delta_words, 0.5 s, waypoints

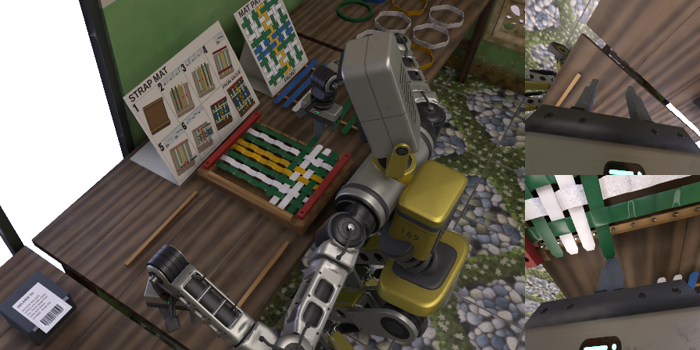R 171 1155 1161, 0 100 0, -83 0 55, 0. L -178 1100 544, 0 100 0, -99 0 11, 50. Base. Camera 1206, 0 76 65, 100 0 0

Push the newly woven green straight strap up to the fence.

R left 13 down 2 near 19 open 1 B500500500
